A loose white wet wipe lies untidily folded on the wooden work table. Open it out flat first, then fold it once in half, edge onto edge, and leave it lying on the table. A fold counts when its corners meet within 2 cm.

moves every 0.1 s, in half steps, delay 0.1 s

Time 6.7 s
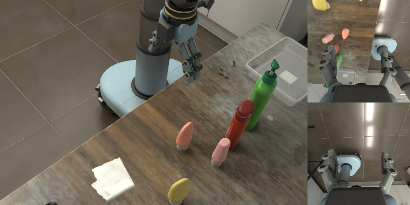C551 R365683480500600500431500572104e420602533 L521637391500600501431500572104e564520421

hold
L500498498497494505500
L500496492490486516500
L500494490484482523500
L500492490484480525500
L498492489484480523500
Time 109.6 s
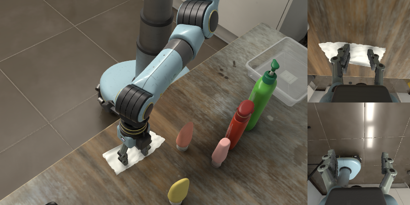C551 R365703480500600500431500572104e421626534 L501699366501600502427502432053e541638434

L512504511
L512504511500500500519
L512504511
L512506511502500500519
L512506511
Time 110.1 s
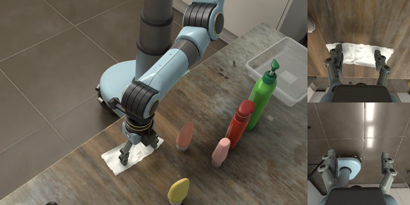C551 R365703480500600500431500572104e421626534 L504700369500600502427501432085e545641436

L514506512500500500518
L514506512
L512502511
L506476508
L503450503
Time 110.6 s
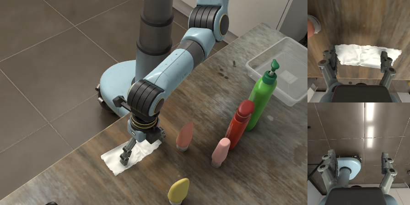C551 R365703480500600500431500572104e421627534 L507700372500600502427501432103e550643438

L500434498
L500436498
L500460500
L500484500
hold
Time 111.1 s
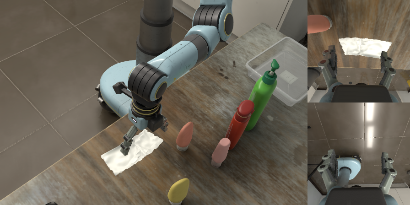C551 R365703480500600500431500572104e421626534 L507688371500600501427501432103e551642436

hold
L498504500500500500488
L496510499500500500476
L495512497
L495512497500500502476
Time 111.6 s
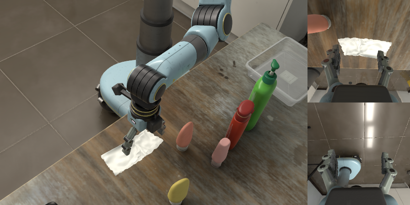C551 R365703480500600500431500572104e421627534 L506690371500600502427501432078e550641436

L493510496
L494512499500500500483
L495512497
L497514497498500500492
L498524500
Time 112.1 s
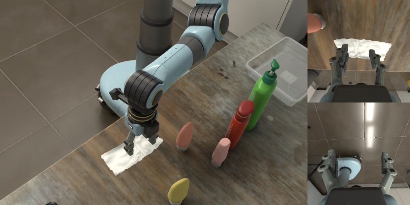C551 R365703480500600500431500572104e421627534 L504693370500600502427501432053e548641436

L498532500
L500532502
L500522500500500502500
L501512502
L500502500
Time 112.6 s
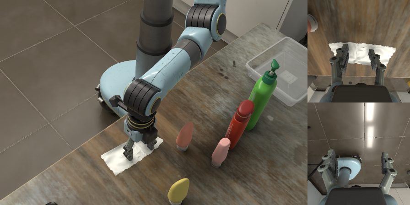C551 R365703480500600500431500572104e421627534 L504699370499600501427500432053e547642437

hold
hold
L503502503500500500506
L505502505500500500511
L507502506
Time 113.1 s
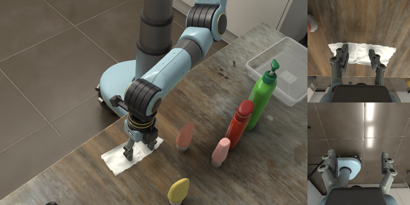C551 R365703480500600500431500572104e421626534 L505700370499600501427500432062e548642437

L505500505500500500507
L507502506
L507502506500500498506
L507502506
L505502505502500500505
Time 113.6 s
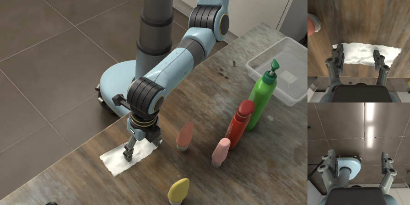C551 R365703480500600500431500572104e421626534 L506700371500600501427500432075e549643438

L505502505
L505502505500500500500
hold
hold
hold
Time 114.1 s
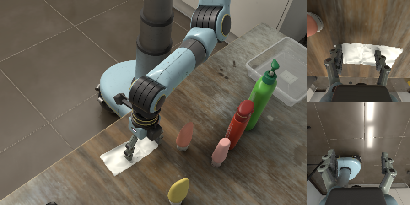C551 R365703480500600500431500572104e421626534 L507700372499600501427500432080e551644439

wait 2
L494502499
L486502499
L478502499
L476502498
L474502496
L476500496
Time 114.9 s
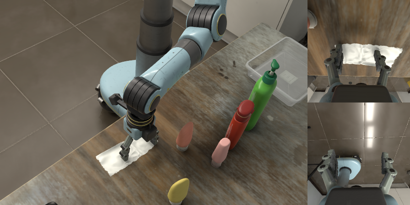C551 R365703480500600500431500572104e421627534 L502700372499600501427500432079e546643438

L484490498
L495478503
L512464511500498500500
L526456521500496500500
L538452532500496500500
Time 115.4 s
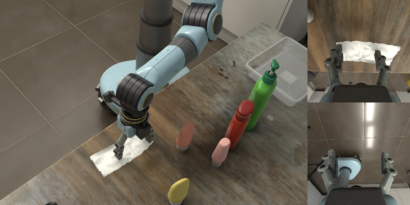C551 R365703480500600500431500572104e421626534 L501695373499600501427500431079e548644438

L540450537500496500500
L528468527
L511486513
hold
L500500500
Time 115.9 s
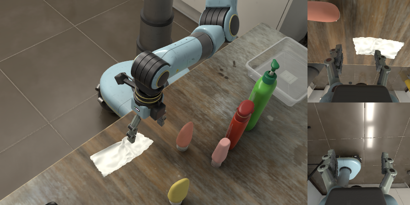C551 R365703480500600500431500572104e421626534 L508687379499600500429500430079e557645440

hold
hold
L502504500500498500489
L504508501500496500477
L506512501
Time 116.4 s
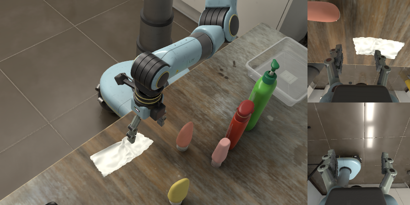C551 R365703480500600500431500572104e421627534 L508688379499600501429500429077e557645440

L506512501500498502471
L504512501500498502500
L504510501498496501485
L505512503
L505512503500498500482
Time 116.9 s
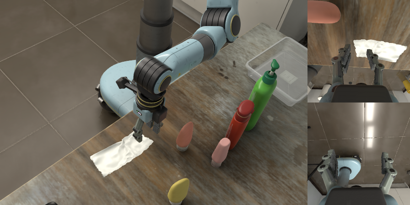C551 R365703480500600500431500572104e421627534 L509691379498600500431499427033e559646441

L504512501500498500500
L504512501500496502490
L504520501
L504528501
L501530502
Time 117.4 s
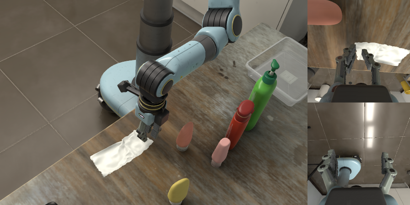C551 R365703480500600500431500572104e421626534 L510696379498600500433498426017e560647442

L501522502
L502510500498500500500
hold
hold
hold
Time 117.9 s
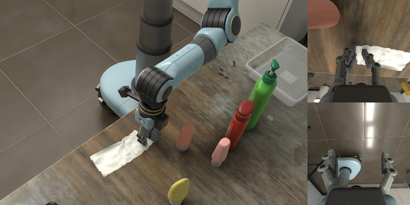C551 R365703480500600500431500572104e421626534 L510700379498600499433498426017e559648443

L498500500500500500497
L497500497500500500493
L497502497
L497500497500500500497
L497500497500500502500
L497502497498500501495
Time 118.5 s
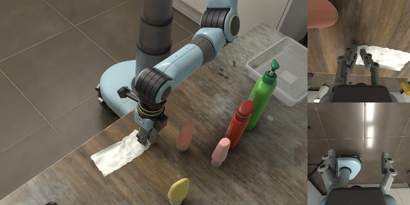C551 R365703480500600500431500572104e421627534 L509700379498600499433498426004e558648443

L499502498498500501500
L499502498
L499502498
hold
hold
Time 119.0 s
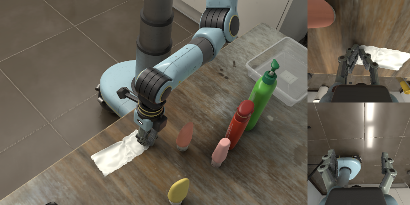C551 R365703480500600500431500572104e421627534 L509700378497600498433497426001e558648443

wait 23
L500498500
L500494500500500500514
L500494500500500500506
L500496500500500502506
hold
L502496500500500500500
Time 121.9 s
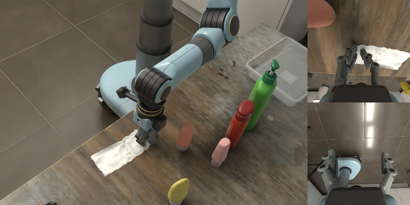C551 R365703480500600500431500572104e421627534 L509699378496600498433496426008e559648443

L502484500
L498470500500500500525
L490460498500502498500
L482456498503504497540
L472450497505508497540
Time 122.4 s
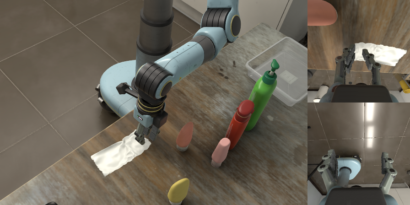C551 R365703480500600500431500572104e421626534 L508693377497600498432497426033e557646441

L468450496505508497538
L478466497503506497500
hold
hold
hold
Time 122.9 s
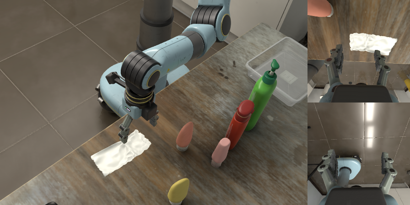C551 R365703480500600500431500572104e421627534 L503685377500600501429500430078e551644438

L487472503495500503509
L474446506490500506517
L467432508488500505500
L469436507488500505509
L468436507488500505500
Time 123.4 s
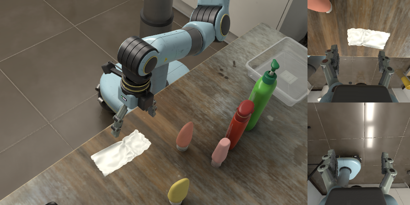C551 R365703480500600500431500572104e421626534 L498674378496600495429494430097e549643438

L469440507490500506500
L480460505
L493484502498500501500
hold
hold
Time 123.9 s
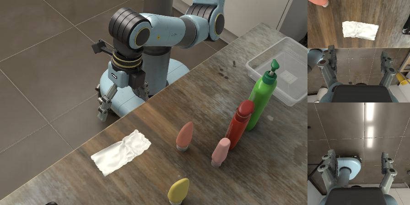C551 R365703480500600500431500572104e421626534 L493665379493599488430487430104e546643438

hold
hold
hold
hold
hold
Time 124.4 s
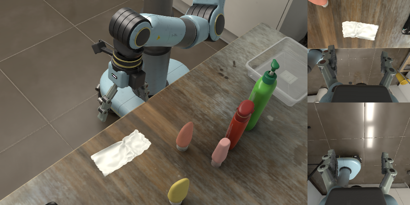C551 R365703480500600500431500572104e421627534 L493665379493599488429487430104e546643438

hold
hold
hold
hold
hold
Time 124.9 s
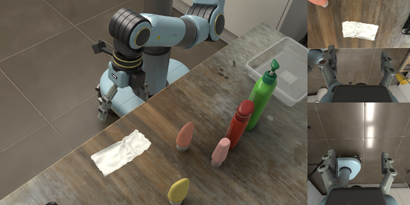C551 R365703480500600500431500572104e421627534 L493665379493599488429487430104e546643438

done
